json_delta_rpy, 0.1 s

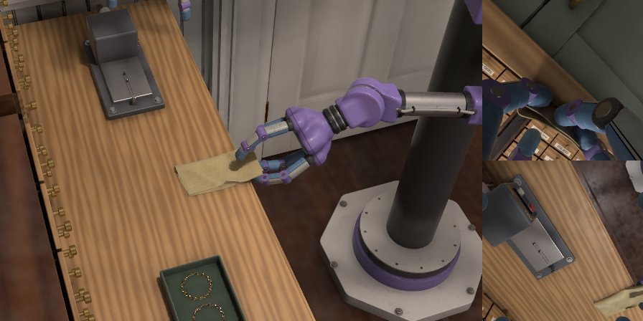R 745 0 1111, 0 0 -100, -47 88 0, 195, tips 0 -110 179, 109 0 179, 0 109 179, -109 0 179. L 564 302 863, 88 21 -43, -42 -10 -90, 32, tips 0 2 173, 29 0 179, 0 -50 182, -29 0 179. Camera 756 1380 2172, -10 -64 -76, -99 10 4

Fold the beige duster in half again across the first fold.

{"left": {"grip": 0.14, "middle": {"middle_x": 0.0, "middle_y": 1.9, "middle_z": 0.6}}}
